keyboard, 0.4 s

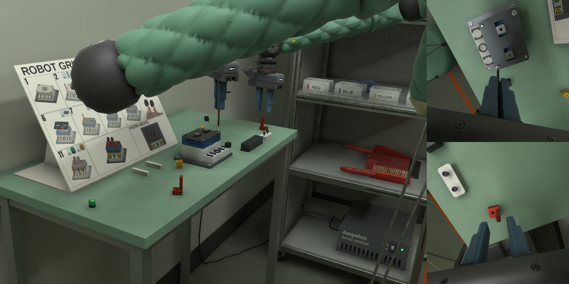R 184 349 1427, 0 100 0, -76 0 65, 26. L 28 278 1157, 0 100 0, -46 0 89, 3. Base. Camera 1224, 1 32 95, 100 -4 0

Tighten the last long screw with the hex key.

L> f2 q1 x3
